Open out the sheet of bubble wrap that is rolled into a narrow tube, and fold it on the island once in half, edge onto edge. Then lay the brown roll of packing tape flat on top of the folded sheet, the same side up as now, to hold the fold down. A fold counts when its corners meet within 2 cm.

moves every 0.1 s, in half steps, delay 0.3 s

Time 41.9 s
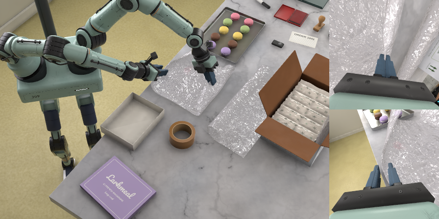C552 R501868588562557554566500425024e400799552 L554859560537590476575456450005e469770593

L391528575522500531500
L403526567516500523500
L414524559510500515500
L424522552
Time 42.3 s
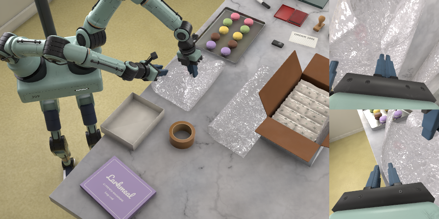C552 R501868588562557554566500425024e400799552 L532861574522597486580474446005e461764601

L429520549
L432518546
L437518543
L451520534
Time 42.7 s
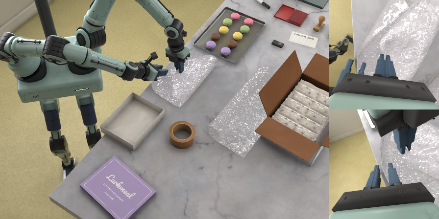C552 R501868588562557554566500425024e400799552 L520864583514599491582483445005e456761608

L465522524
L480522514
L490520507
hold
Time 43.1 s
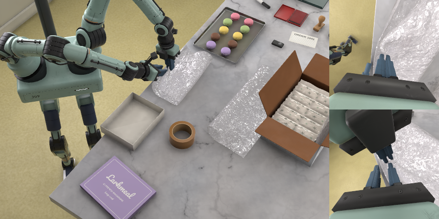C552 R501868588562557554566500425024e400799552 L509868590514599491582483445005e450759614

L498510501
hold
hold
hold
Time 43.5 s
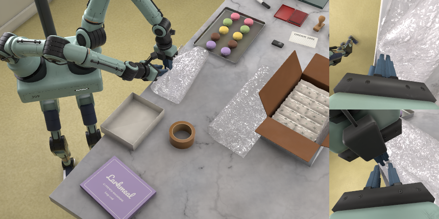C552 R501868588562557554566500425024e399799552 L507870591514599491582483445004e450759614

L497506499502498503500
L497504499503496508500
L498500501506490513500
L498498501510486518500
L497498502513486523500
L495498503514490524500
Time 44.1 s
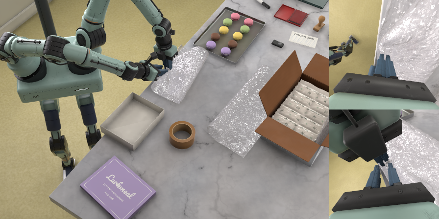C552 R501868588562557554566500425024e400799552 L507870592513599492583485446004e450759614

L495500503512496521500
L495504503509498516500
L497508502
hold
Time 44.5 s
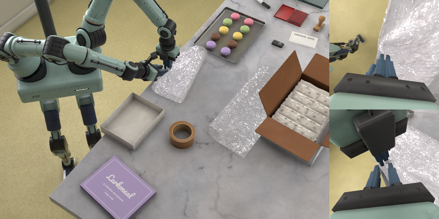C552 R501868588562557554566500425024e399799552 L506870592501600499588498452004e453760611

L498508501
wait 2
R503506498500506500500 L503506498501506502500
R507506495498510501500 L505506494501512502500
R510504490498518501500 L512506489501518502500
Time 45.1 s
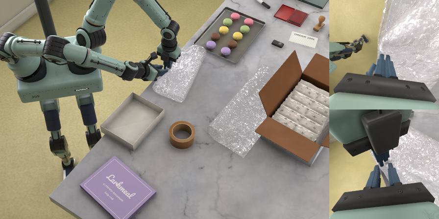C552 R501868588562557554566500425024e400799552 L506870592497600501588504452004e455761608

R514504488499522503500 L517506486500522500500
R515504490501524502500 L517506486500524500500
R513504491500522500500 L515506487500522500500
R510504493500516500500 L510506490
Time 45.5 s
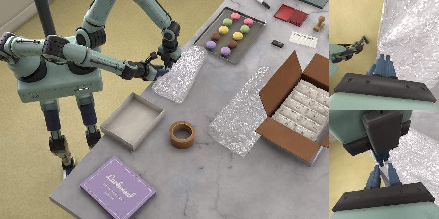C552 R502868587565557550562500421024e399799552 L507870591496600502585504447004e456761607

hold
hold
hold
R494496495
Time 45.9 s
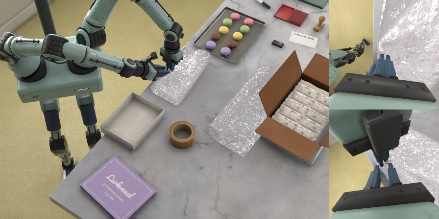C552 R504868586570557544553500415024e399798552 L509870590497600503579504439004e458762606

R485484489501500502496
R469464473
R455444458500500500489
R440432437 L500506500500502500500
R433430417498500501491
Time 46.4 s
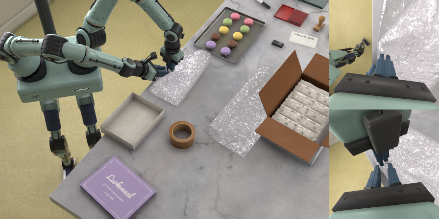C552 R503868585570557543552500415020e398797552 L509870589497600502578504438004e458762605

R440436395499506506500
R456446382498510511500
R489468374494520519500
R519490373490528524500
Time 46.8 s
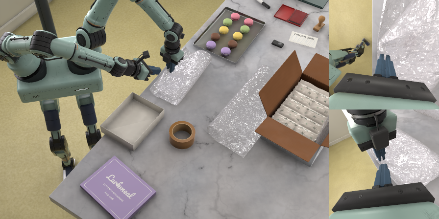C552 R495858577570557542552499415000e388788548 L509870589497600502578504438004e458762605

R545514382488532528500
R556530398488530525500
R560548435491520518500
R560560474
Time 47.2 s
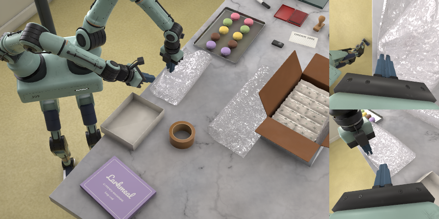C552 R490852559569562537546501411000e384782550 L509870589497600502578504437004e458762605

R560558510
R559548530
R553534541
R539526546
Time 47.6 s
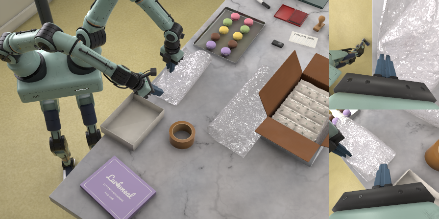C552 R498856544565573523532501405000e396790556 L509870589497600502578504437004e458762605

R509514545
R479504541
R457494539500498500500
R447492536500492500500
